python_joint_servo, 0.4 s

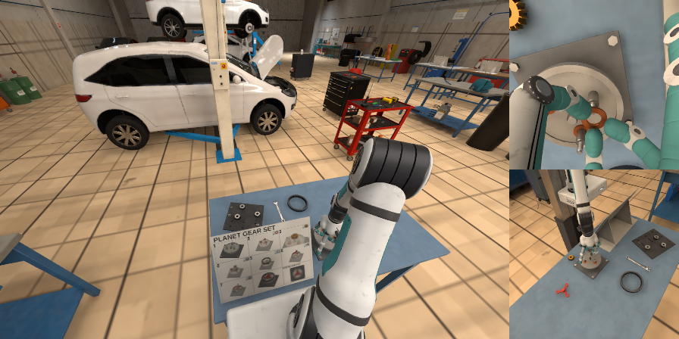R joints 41 28 124 0 28 -63, 382 -279 95, 0 0 -100, 93 37 0, 20, tips 0 -18 133, 98 -32 140, 11 15 133, -11 15 133, -98 -32 140. Torso joints 805. Base. Camera 25 165 883, 76 -18 -63, -23 -97 0
arm.servo_j([0.715, 0.491, 2.161, 0.002, 0.488, -1.091])
arm.gripper.move(0.020)
arm.move_thumb(0.000, -0.018, 0.133)
arm.move_index(0.098, -0.032, 0.140)
arm.move_middle(0.011, 0.015, 0.133)
arm.move_ring(-0.011, 0.015, 0.133)
arm.move_little(-0.098, -0.032, 0.140)
torso.move(0.805)
base.move(0.000, 0.000, 0.000)

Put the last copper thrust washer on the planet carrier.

arm.servo_j([0.721, 0.544, 2.153, 0.002, 0.443, -1.097])
arm.gripper.move(0.004)
arm.move_thumb(0.000, -0.015, 0.131)
arm.move_index(0.098, -0.032, 0.141)
arm.move_middle(0.009, 0.012, 0.131)
arm.move_ring(-0.009, 0.013, 0.131)
